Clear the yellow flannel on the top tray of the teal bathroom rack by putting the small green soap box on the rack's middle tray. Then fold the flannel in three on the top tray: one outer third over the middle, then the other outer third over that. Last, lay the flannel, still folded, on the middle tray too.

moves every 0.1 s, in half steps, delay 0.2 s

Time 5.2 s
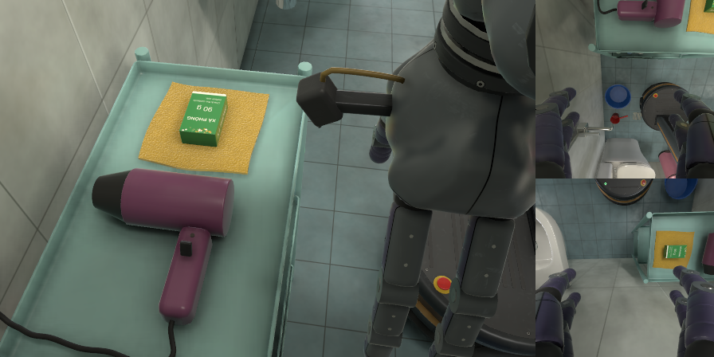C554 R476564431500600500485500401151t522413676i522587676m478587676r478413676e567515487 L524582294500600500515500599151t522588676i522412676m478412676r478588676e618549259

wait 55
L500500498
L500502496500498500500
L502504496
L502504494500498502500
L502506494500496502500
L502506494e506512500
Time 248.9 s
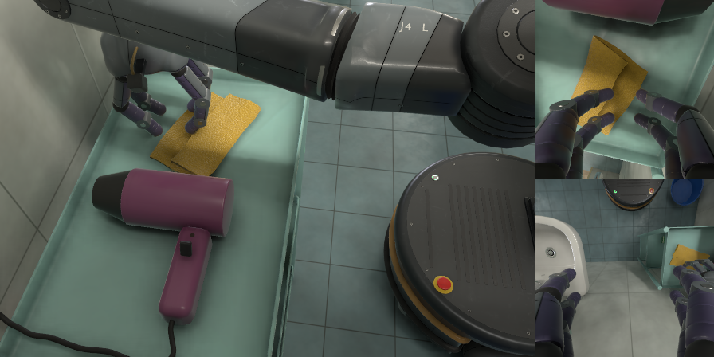C554 R491558449500600500485500401151t522413676i522587676m478587676r478413676e579513509 L460629374509600500400509500034t522527676i522473676m478474676r478526676e547564322

L504490502500518502500
L504494502
hold
L500500500500500500500
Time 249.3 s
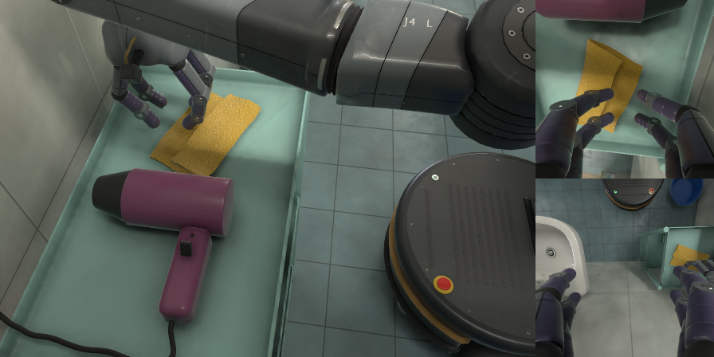C554 R491558449500600500485500401151t522413676i522587676m478587676r478413676e579514509 L461627375507600499401507513034t522527676i522473676m478473676r478526676e547563321

hold
hold
L508500504498516496500t500498500i500503500m500502500r500498500
L514500506496530492500t500496500i500505500m500504500r500495500
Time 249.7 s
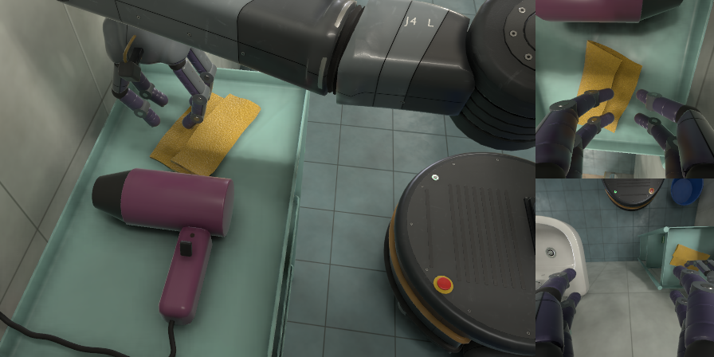C554 R491558449500600500485500401151t522413676i522587676m478587676r478413676e579514509 L461627375507600499401507514034t522527676i522473676m478473676r478526676e547563321

L518504506496534492500i500505500m500504500
L520508504496532494500t500496500i500505500m500504500r500495500
L518512502498528496500t500496500i500505500m500504500r500495500
L514514500500522498500t500496500m500504500
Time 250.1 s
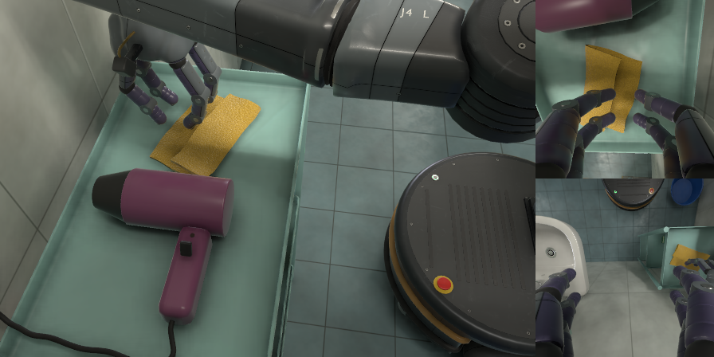C554 R491558449500600500485500401151t522413676i522587676m478587676r478413676e579513509 L463627376511599495406511531027t522523676i522477676m478476676r478523676e547562323

L508518500500512498500t500498500i500504499m500504499r500496499
L504522500t500493498i500511496m500511496r500489496
L500518502t500499500i500503500m500502500r500498500
L500512500t500496498i500506498m500506498r500494498
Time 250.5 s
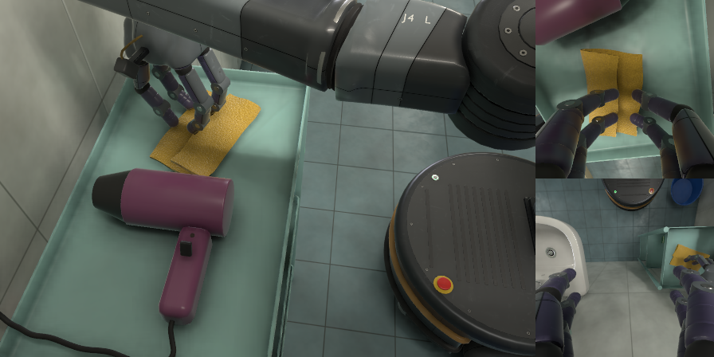C554 R491558449500600500485500401151t522413676i522587676m478587676r478413676e579513509 L466630376512599493412514546018t522519676i522482676m478481676r478518676e547563322

L498506500500496500500t500501500i500498501m500498501r500502501
L494504500500490500500t500499500i500501500m500501500r500499500
L490502500500482500500t500501501i500500501m500499501r500501501
L486504500500478500500
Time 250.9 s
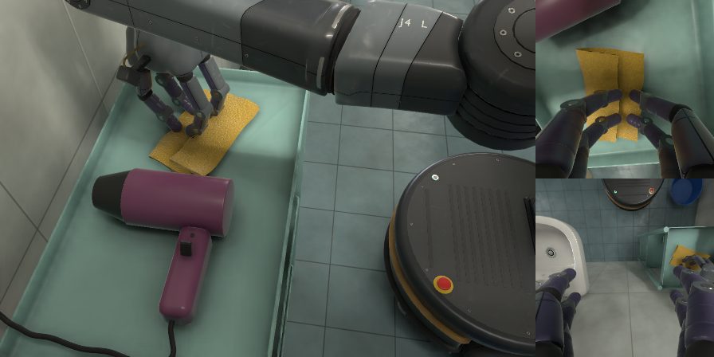C554 R491558449500600500485500401151t522413676i522587676m478587676r478413676e579513509 L466633376512599493412514545008t522515674i522488674m478486674r478512674e547564323

L484504500500476500500i500499500m500499501
L484504500500476500500i500499500r500502501
L484504502500476500500t500502501
L486504502500478500500m500499500r500503501
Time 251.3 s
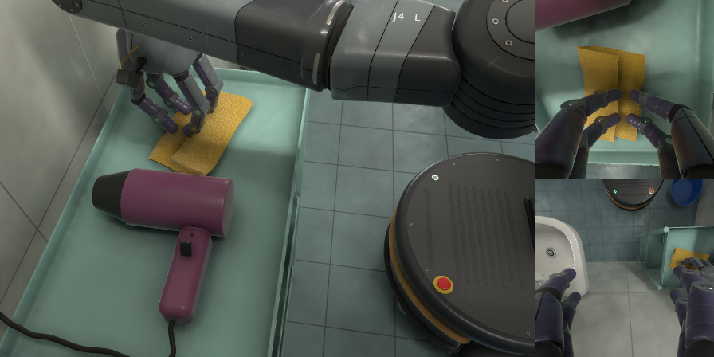C554 R491558449500600500485500401151t522413676i522587676m478587676r478413676e579514509 L464633376513599494406514531008t522515674i522487675m478485675r478512674e546564326

L488504500500482502500
L492504500500486502500t500502501i500499500
L498504498500492502500t500503501i500498501m500498501r500504501
L504504498500498504500t500505501i500495501m500496501r500507501
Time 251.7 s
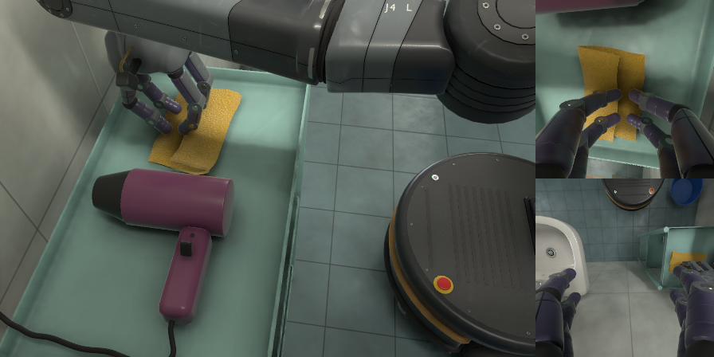C554 R491558449500600500485500401151t522413676i522587676m478587676r478413676e579514509 L461633377514599497402514516010t522515674i522486675m478484675r478513674e545563329

L506504498500500504500t500508501i500492501m500493501r500509501
L508504498500500504500t500506501m500494501
L506504498t500509501i500489501m500490501r500512501
L506504498500500502500t500508501i500490501m500491501r500511501
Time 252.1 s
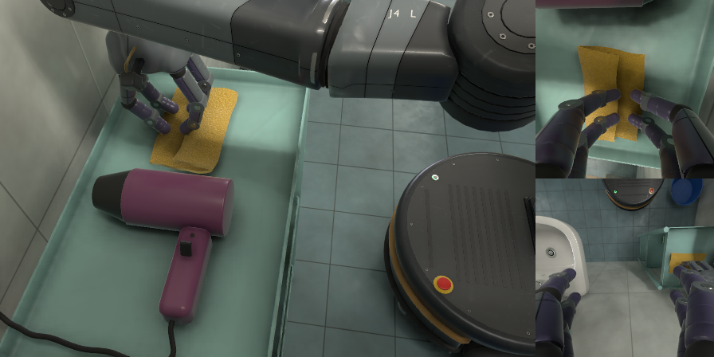C554 R491558449500600500485500401151t522413676i522587676m478587676r478413676e579514509 L461633377512599497402512513016t522518675i522483675m478482675r478516675e546564327

L506506498500500502500t500511501i500488501m500488501r500514502
L506506498t500510501i500490500m500490500r500513501
L506506498500498502500t500512501i500490500m500489500r500514501e508512488
L506506498t500512501i500490500m500489500r500514501
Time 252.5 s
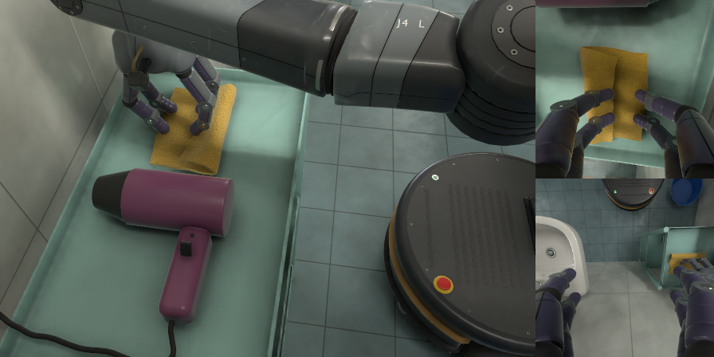C554 R491558449500600500485500401151t522413676i522587676m478587676r478413676e579514509 L463633377510600497401510513033t522525675i522473676m478474676r478525675e547565324

L506506498500500502500t500510501i500492500r500512501
L504506498t500510500i500492499m500492500r500513501
L506506498t500504500i500497500m500497500r500506501
L506506498500500500500t500499500i500502500m500501500r500500501
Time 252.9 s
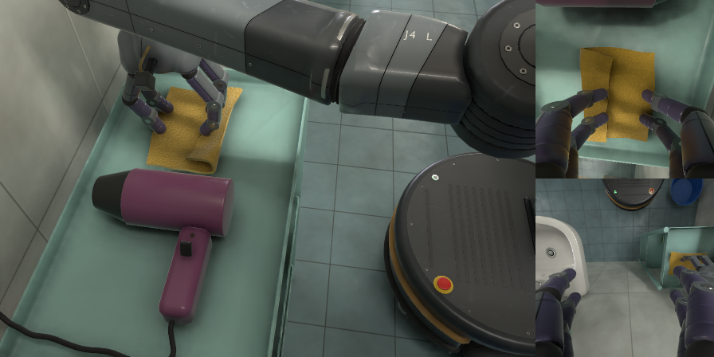C554 R491558449500600500485500401151t522413676i522587676m478587676r478413676e579514509 L464633377507600497401508513055t522536676i522462676m478462676r478536675e548566321

L506506498i500504500m500504500r500496500
L506506498t500491499i500512498m500512498r500487498
Lt500487497i500519496m500519496r500480496
Lt500489498i500515497m500515497r500485497
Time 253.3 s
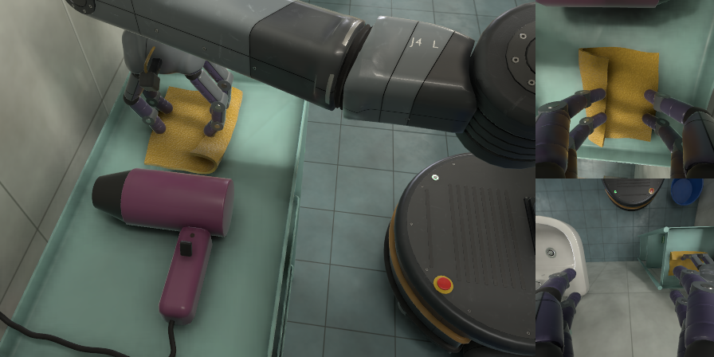C554 R491558449500600500485500401151t522413676i522587676m478587676r478413676e579514509 L465633376506600498401506513058t522539676i522461675m478461675r478539676e549566319

L502504498i500507499m500507499r500493499
Lt500498501i500500501m500501501r500499501
Li500498502m500498502r500502502
Li500498502
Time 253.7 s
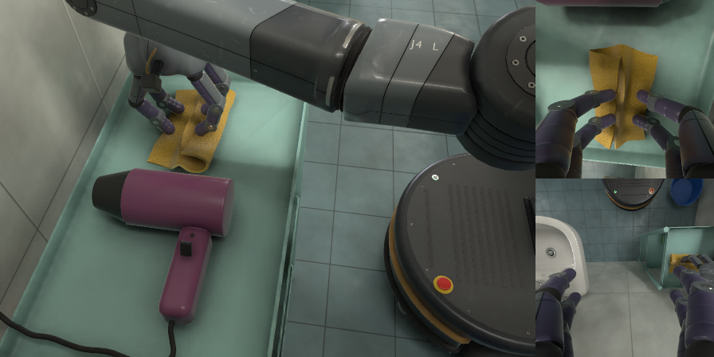C554 R491558449500600500485500401151t522413676i522587676m478587676r478413676e579514509 L465633376507600497401507513030t522526673i522477672m478477672r478522672e549567319

Lt500500501i500498502m500498502
Lm500498501r500502501
Lt500501501i500498501m500498501
Lm500498501r500502501
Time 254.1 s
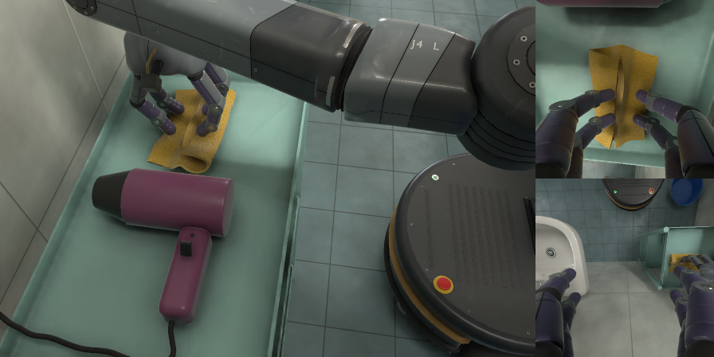C554 R491558449500600500485500401151t522413676i522587676m478587676r478413676e579513509 L465633376507600497401507513031t522526674i522475674m478476674r478523674e549567319

Lr500502501
Li500498501m500498501
hold
Lr500502501
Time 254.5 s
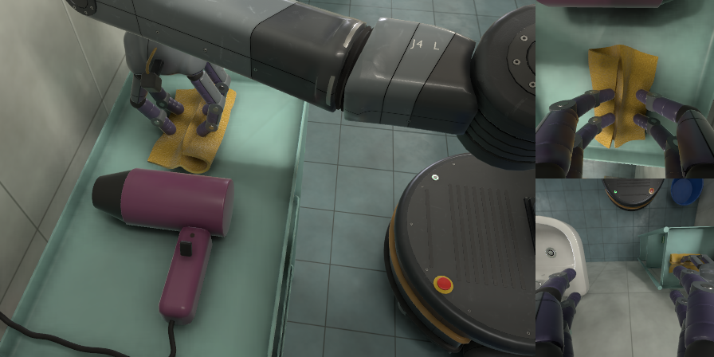C554 R491558449500600500485500401151t522413676i522587676m478587676r478413676e579513509 L465633376507600497401507513032t522526675i522475675m478475675r478524675e549567319

Lm500498501
hold
hold
hold
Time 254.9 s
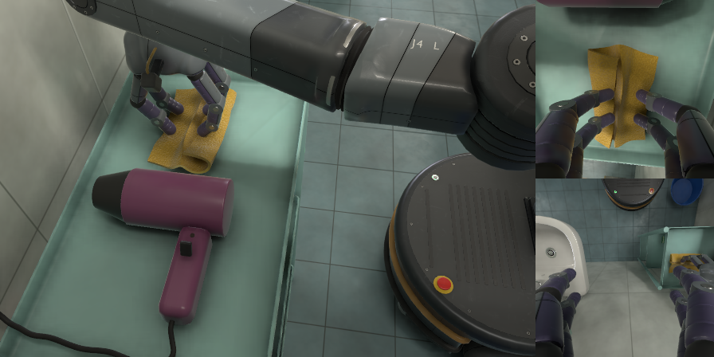C554 R491558449500600500485500401151t522413676i522587676m478587676r478413676e579513509 L465633376507600497401507513033t522526675i522474675m478475675r478525675e549567319

hold
hold
hold
hold
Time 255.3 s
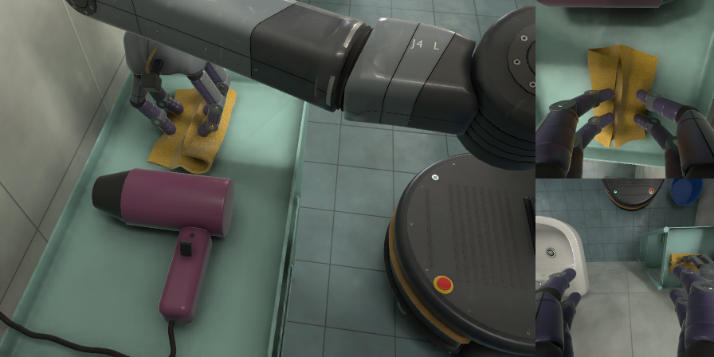C554 R491558449500600500485500401151t522413676i522587676m478587676r478413676e579514509 L465633376507600498401507513033t522526675i522474675m478474675r478525675e549567319

hold
hold
hold
hold
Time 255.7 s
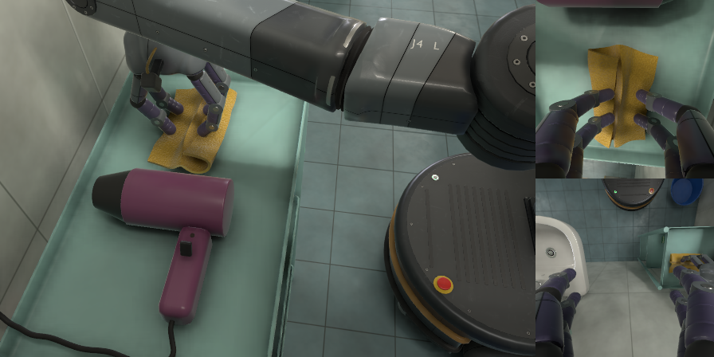C554 R491558449500600500485500401151t522413676i522587676m478587676r478413676e579514509 L465633376507600498401507513033t522526675i522474675m478474675r478525675e549567319

hold
hold
hold
hold
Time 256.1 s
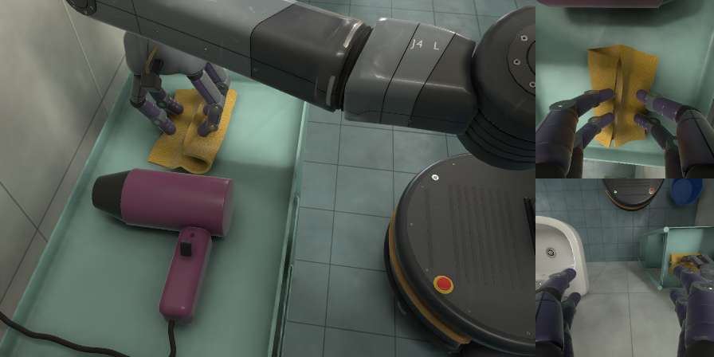C554 R491558449500600500485500401151t522413676i522587676m478587676r478413676e579513509 L465633376507600498401507513033t522526675i522474675m478474675r478525675e549567319

hold
hold
hold
hold
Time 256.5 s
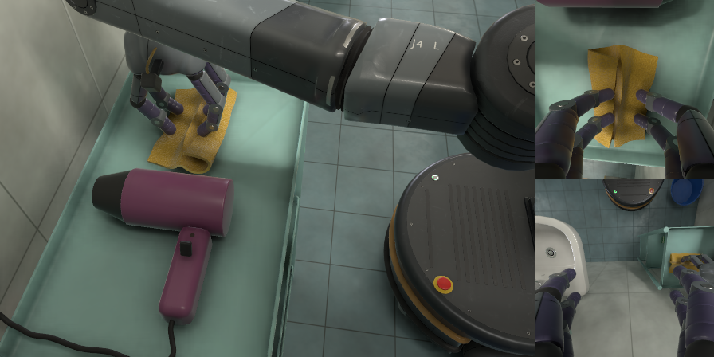C554 R491558449500600500485500401151t522413676i522587676m478587676r478413676e579513509 L465633376507600498401507513033t522526675i522474675m478474675r478525675e549567319

hold
hold
hold
hold
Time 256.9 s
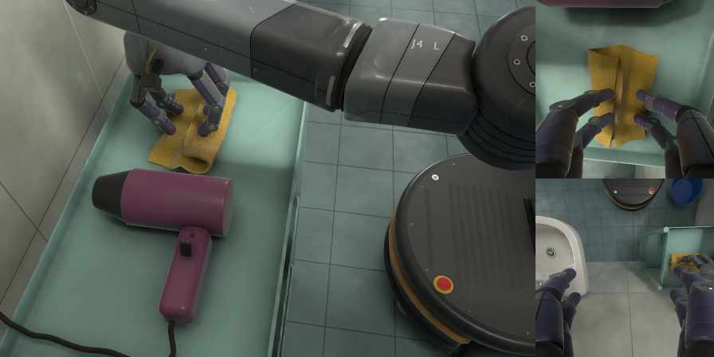C554 R491558449500600500485500401151t522413676i522587676m478587676r478413676e579513509 L465633376507600498401507513033t522526675i522474675m478474675r478525675e549567319

hold
hold
hold
hold
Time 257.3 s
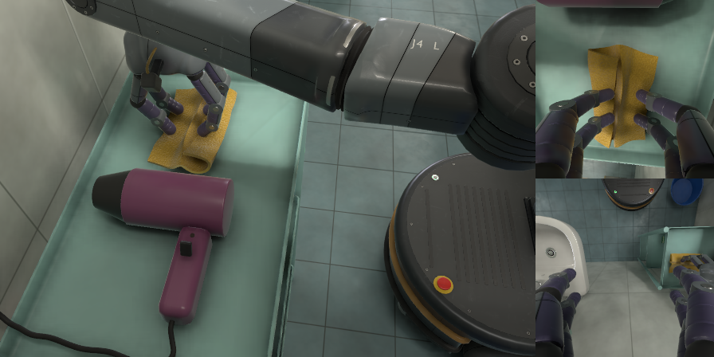C554 R491558449500600500485500401151t522413676i522587676m478587676r478413676e579513509 L465633376507600498401507513033t522526675i522474675m478474675r478525675e549567319

hold
hold
hold
hold
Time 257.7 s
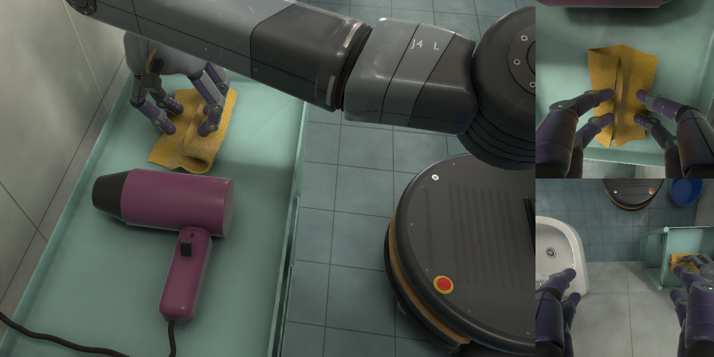C554 R491558449500600500485500401151t522413676i522587676m478587676r478413676e579513509 L465633376507600498401507513033t522526675i522474675m478474675r478525675e549567319

hold
hold
hold
hold
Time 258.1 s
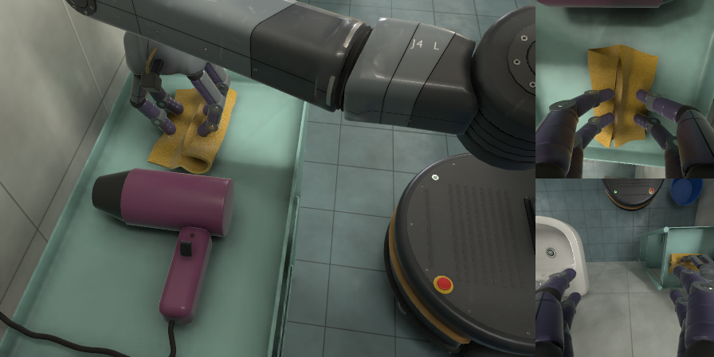C554 R491558449500600500485500401151t522413676i522587676m478587676r478413676e579513509 L465633376507600498401507513033t522526675i522474675m478474675r478525675e549567319

hold
hold
hold
hold
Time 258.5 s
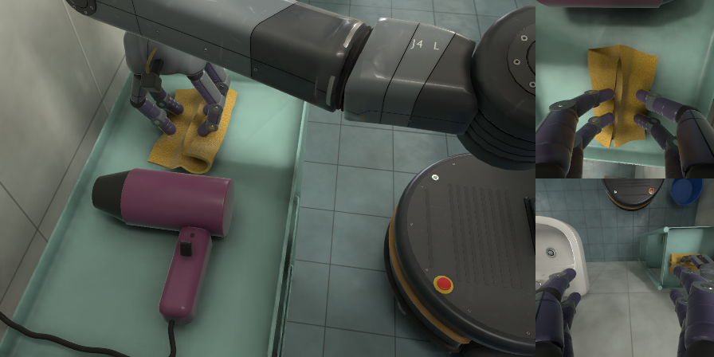C554 R491558449500600500485500401151t522413676i522587676m478587676r478413676e579513509 L465633376507600498401507513033t522526675i522474675m478474675r478525675e549567319

hold
hold
hold
hold
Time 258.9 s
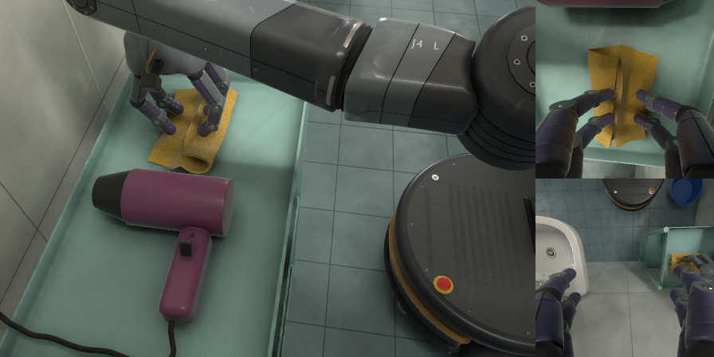C554 R491558449500600500485500401151t522413676i522587676m478587676r478413676e579513509 L465633376507600498401507513033t522526675i522474675m478474675r478525675e549567319

L494504500500500502500
L488504500
L486502500500500502500t500504501i500496501m500496501r500505501
L488502502500502502500i500497500m500497500
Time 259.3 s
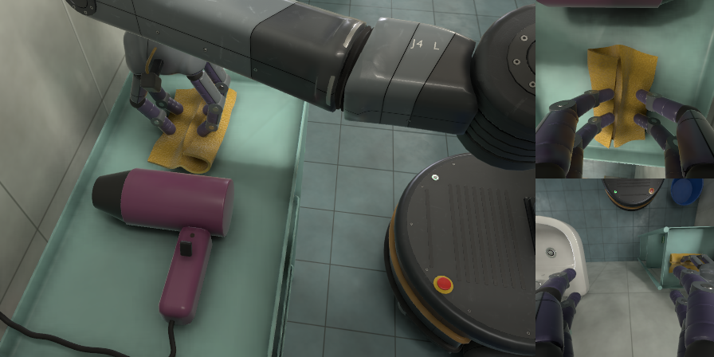C554 R491558449500600500485500401151t522413676i522587676m478587676r478413676e579513509 L465633376506600498401507513034t522526675i522473675m478474675r478525675e549567319

L490502502t500513501i500488500m500488500r500514501
L490504500t500504500i500497500m500497500r500506500
L492504500500500502500t500512500i500489500m500489500r500514500
L494504500t500506500i500494500m500494500r500508500
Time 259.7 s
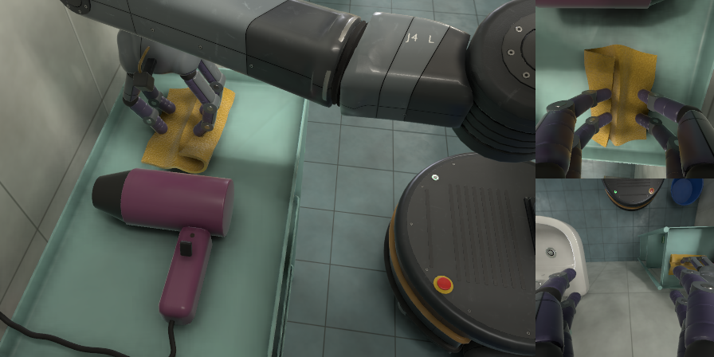C554 R491558449500600500485500401151t522413676i522587676m478587676r478413676e579514509 L463633376506600498401506514043t522531676i522468676m478469676r478530676e548566321

L494504500500500502500t500515500i500487500m500486500r500516500
Lt500508500i500492500m500491500r500510500
L496502500t500511500i500489500m500488500r500513500
Lr500511500
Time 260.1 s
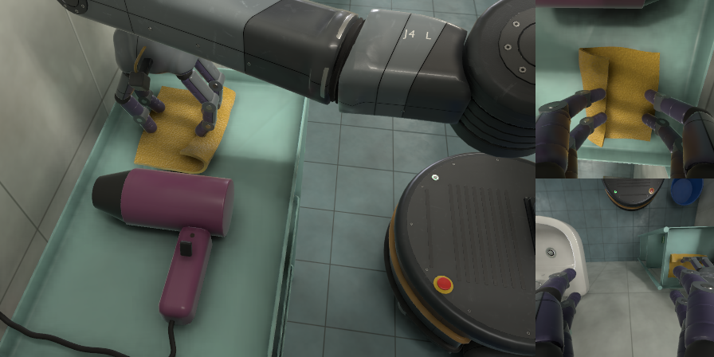C554 R491558449500600500485500401151t522413676i522587676m478587676r478413676e579513509 L461633377505600498401505514063t522541676i522459676m478460676r478540675e548566321

L498504500500502500500i500493500m500492500
Lt500497500i500504500m500504500r500496500
Lt500488499i500516499m500516499r500483499
Lt500480498i500528496m500528496r500472496
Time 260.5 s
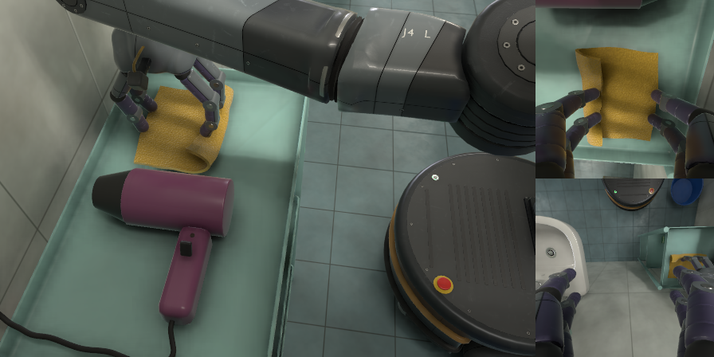C554 R491558449500600500485500401151t522413676i522587676m478587676r478413676e579514509 L461633377505600498401505515081t522551676i522450676m478451676r478550675e548566322

Lt500478496i500532493m500531493r500468493
Lt500485497i500520496m500520496r500480496
Lt500491500i500508500m500508500r500492500
hold
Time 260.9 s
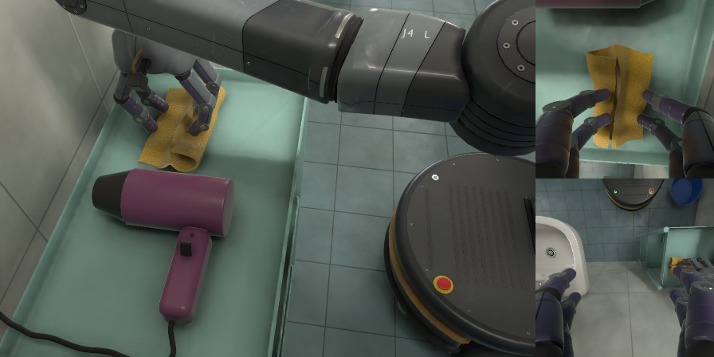C554 R491558449500600500485500401151t522413676i522587676m478587676r478413676e579514509 L461633377505600498401505515039t522532674i522474673m478474672r478525672e548566322

Li500498503m500498503r500502503
L500500500t500499501
Lt500500501i500498502m500497502r500502502
Li500498501r500502502
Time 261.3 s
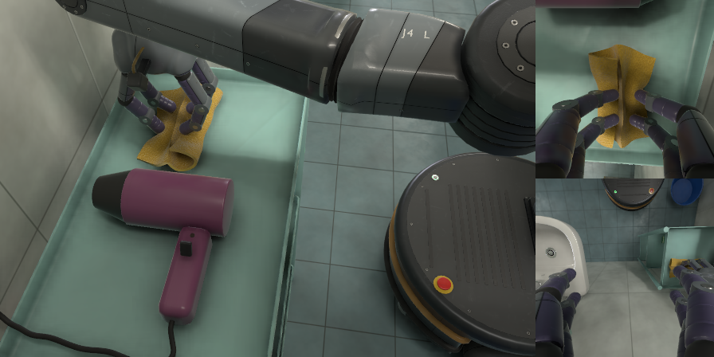C554 R491558449500600500485500401151t522413676i522587676m478587676r478413676e579513509 L461633377504600498401505515023t522524674i522481673m478482672r478518672e548566322

Lm500497502r500502502
Lt500501501i500497501r500502501
hold
Lm500498501
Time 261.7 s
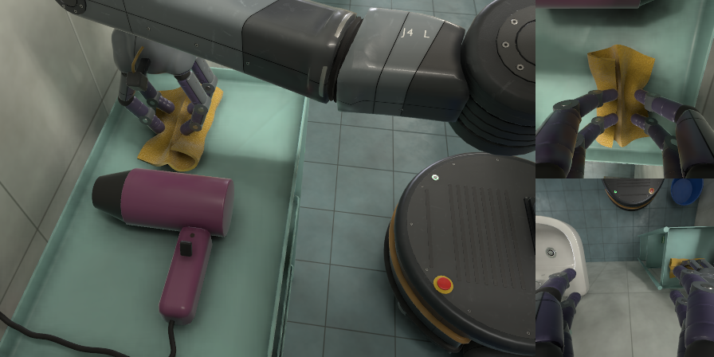C554 R491558449500600500485500401151t522413676i522587676m478587676r478413676e579513509 L461633377505600498401505515025t522524675i522480674m478480674r478520675e548566322

Li500498501
hold
Lr500501501
hold
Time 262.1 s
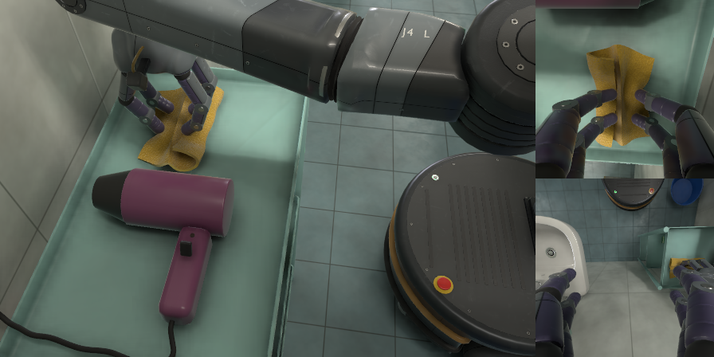C554 R491558449500600500485500401151t522413676i522587676m478587676r478413676e579514509 L461633377505600498401505515027t522524675i522478675m478479675r478521675e548566322

Lm500498501
hold
hold
hold
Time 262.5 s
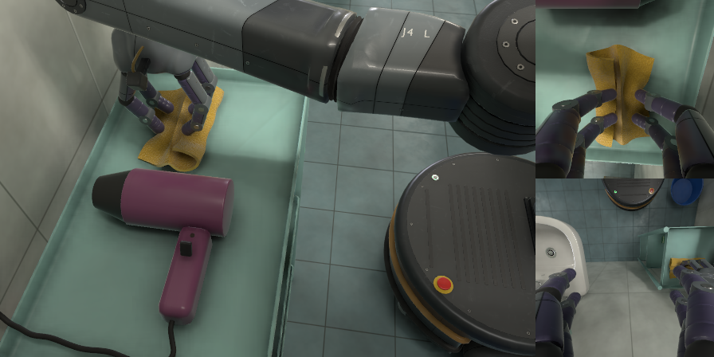C554 R491558449500600500485500401151t522413676i522587676m478587676r478413676e579514509 L461633377505600498401505515027t522524675i522478675m478479675r478522676e548565322

hold
hold
hold
hold
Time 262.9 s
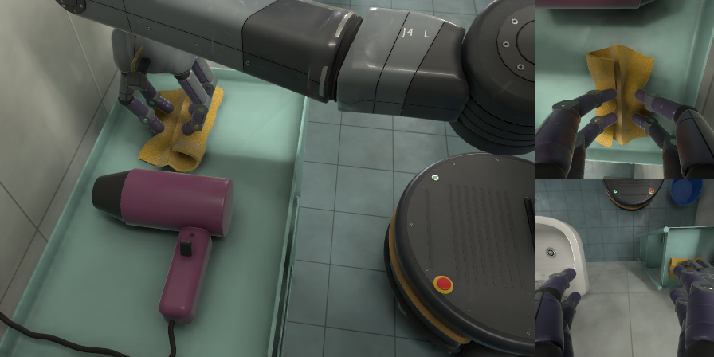C554 R491558449500600500485500401151t522413676i522587676m478587676r478413676e579514509 L461633377505600498401505515027t522524675i522478675m478479675r478522676e548565322

hold
hold
hold
hold
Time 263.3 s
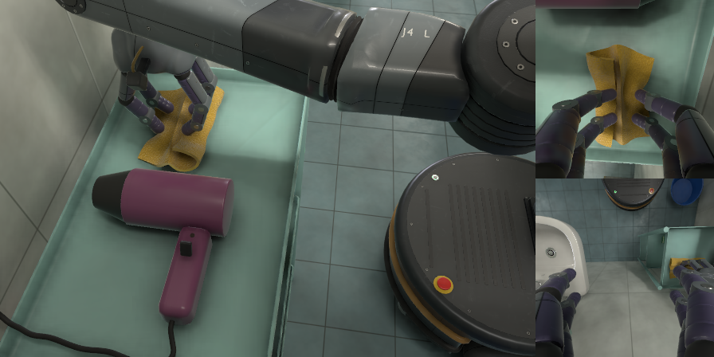C554 R491558449500600500485500401151t522413676i522587676m478587676r478413676e579514509 L461633377505600498401505515027t522524675i522478675m478479675r478522676e548565322

hold
hold
hold
hold
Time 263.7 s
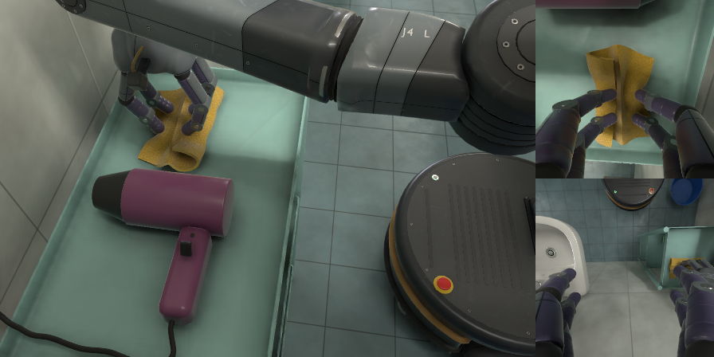C554 R491558449500600500485500401151t522413676i522587676m478587676r478413676e579514509 L461633377505600498401505515027t522524675i522478675m478479675r478522676e548565322

hold
hold
hold
hold
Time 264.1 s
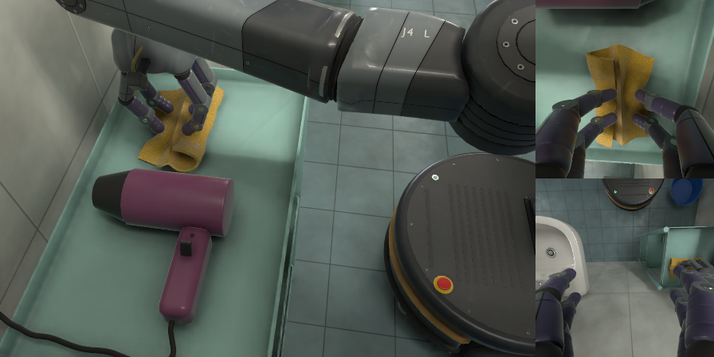C554 R491558449500600500485500401151t522413676i522587676m478587676r478413676e579514509 L461633377505600498401505515027t522524675i522478675m478479675r478522676e548565322

hold
hold
hold
hold
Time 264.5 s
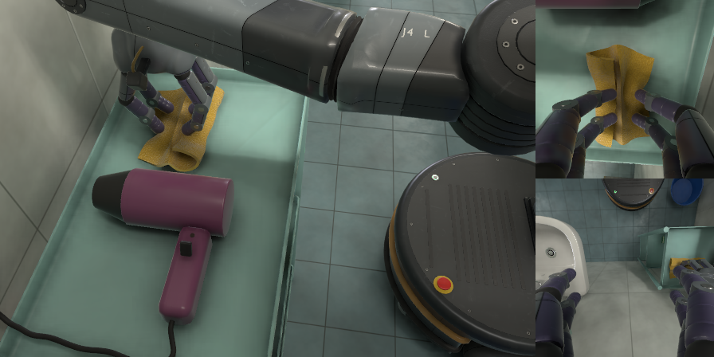C554 R491558449500600500485500401151t522413676i522587676m478587676r478413676e579514509 L461633377505600498401505515027t522524675i522478675m478479675r478522676e548565322

hold
hold
hold
hold
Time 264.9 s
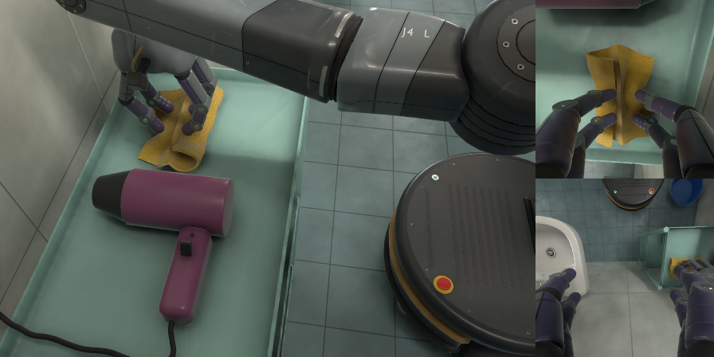C554 R491558449500600500485500401151t522413676i522587676m478587676r478413676e579514509 L461633377505600498401505515027t522524675i522478675m478479675r478522676e548565322

hold
hold
hold
hold
